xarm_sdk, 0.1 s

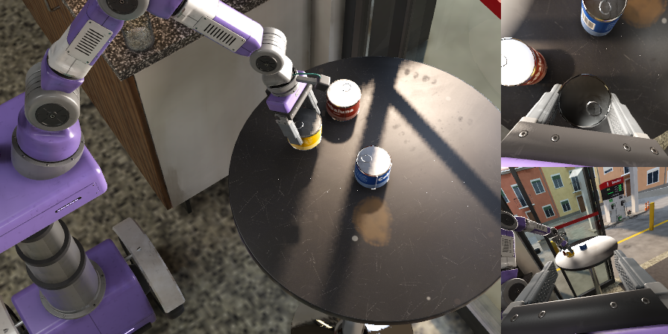R 323 -86 325, 32 95 -7, 94 -32 -10, 94. L 335 594 73, 32 16 -93, 47 -88 1, 73. Camera 1116 30 1585, -44 24 -87, 55 83 -5
right.set_servo_cartesian([323.0, -85.7, 325.0, -124.3, -82.9, 15.4])
right.set_gripper_position(850)
left.set_servo_cartesian([335.2, 594.5, 72.8, 179.6, -20.9, 27.9])
left.set_gripper_position(661)

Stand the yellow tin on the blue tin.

right.set_servo_cartesian([323.2, -85.9, 324.9, -124.2, -82.9, 15.4])
left.set_servo_cartesian([363.4, 608.7, 103.8, 179.6, -20.9, 27.9])
left.set_gripper_position(571)
